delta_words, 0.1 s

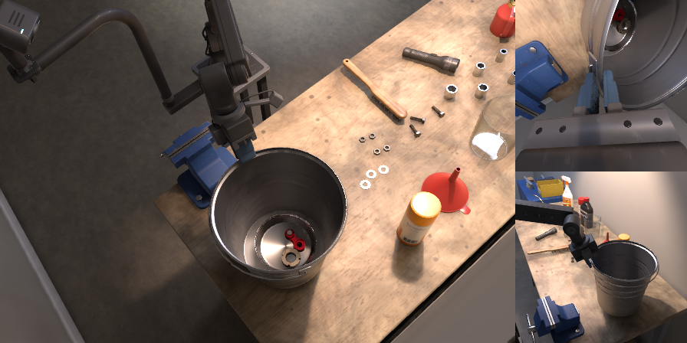R -112 803 501, 19 92 -33, 46 -38 -80, 11. Camera 1067, -9 87 49, 99 10 0

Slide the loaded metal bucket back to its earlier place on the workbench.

R right 19 near 32 tipnear 1 close 11
